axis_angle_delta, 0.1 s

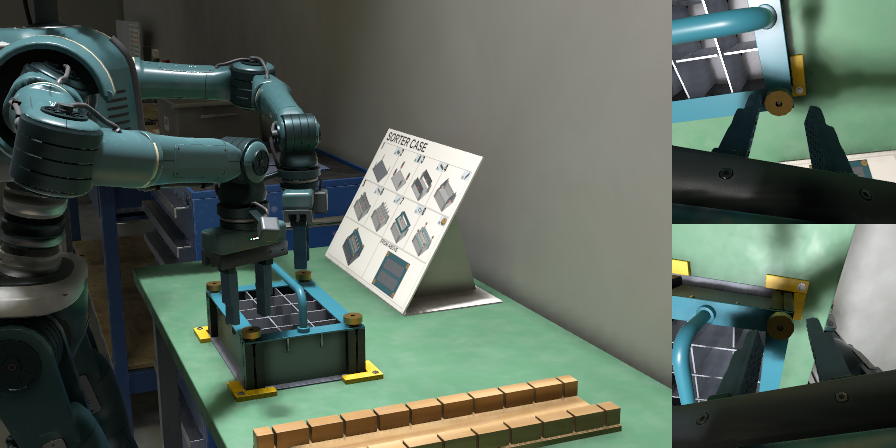R 305 -320 118, 0 0 -100, -84 -54 0, 41. L 410 -48 115, 0 0 -100, 19 98 0, 41. Base. Camera 247 -1567 529, 14 96 -23, 99 -15 -3

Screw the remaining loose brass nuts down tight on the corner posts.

right position: -1.5 -1.8 2.7; rotation: 0.00 0.39 0.92 0.2
left position: 0.0 2.8 1.4; rotation: 0.25 0.88 0.41 0.1
base: 0.0 0.0 0.0
